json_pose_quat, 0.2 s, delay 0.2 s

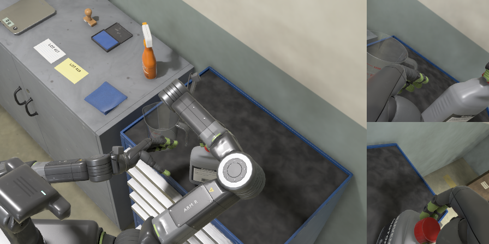R 381 -430 239, 0 -3 -100, -37 -93 3, 29, tips 4 25 123, 24 66 125, 7 71 125, -10 42 56, -22 42 51. L 377 -306 159, -16 -93 -34, -99 17 0, 96, tips 15 8 124, 21 -102 125, 4 -102 125, -13 -103 122, -28 -102 103. Camera -429 -344 1480, 58 0 -81, 1 -100 1
{"right": {"position": [0.381, -0.430, 0.239], "rotation": [0.013, 0.982, -0.188, 0.000], "gripper": 0.029, "thumb": [0.004, 0.025, 0.123], "index": [0.024, 0.066, 0.125], "middle": [0.007, 0.071, 0.125], "ring": [-0.010, 0.042, 0.056], "little": [-0.022, 0.042, 0.051]}, "left": {"position": [0.377, -0.306, 0.159], "rotation": [0.440, 0.528, -0.626, 0.369], "gripper": 0.096, "thumb": [0.015, 0.008, 0.124], "index": [0.021, -0.102, 0.125], "middle": [0.004, -0.102, 0.125], "ring": [-0.013, -0.103, 0.122], "little": [-0.028, -0.102, 0.103]}}

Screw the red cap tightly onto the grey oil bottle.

{"right": {"position": [0.381, -0.430, 0.230], "gripper": 0.014, "thumb": [0.015, 0.062, 0.108], "index": [0.021, 0.047, 0.118], "middle": [0.006, 0.051, 0.117], "little": [-0.021, 0.041, 0.052]}, "left": {"position": [0.376, -0.306, 0.159], "thumb": [0.015, 0.009, 0.125], "index": [0.021, -0.102, 0.126]}}
